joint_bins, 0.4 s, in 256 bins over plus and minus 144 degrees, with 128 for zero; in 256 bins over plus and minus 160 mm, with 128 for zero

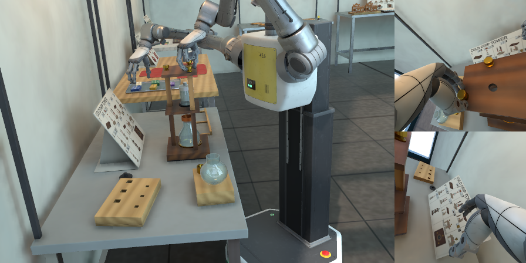R joints -34 88 49 124 99 -66 2, 441 -520 315, 0 0 -100, 92 39 0, 89, tips 10 -1 133, 26 104 135, 7 104 135, -11 44 71. L joints 151 22 -88 124 106 -71 134, 343 -181 407, 0 0 -100, -100 -9 0, 29, tips 15 -28 134, 26 -73 135, 7 -73 136, -11 -43 71. Torso joints 654. Base. Camera 1035 1279 727, -41 -84 -35, -89 46 -7

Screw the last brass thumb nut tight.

128 128 128 128 128 128 128 219 128 128 128 128 128 128 128 128 128 128 128 128 128 127 128 127 130 127 129 53 129 124 128 128 132 128 127 133 128 128 128 128 128 128 128 128
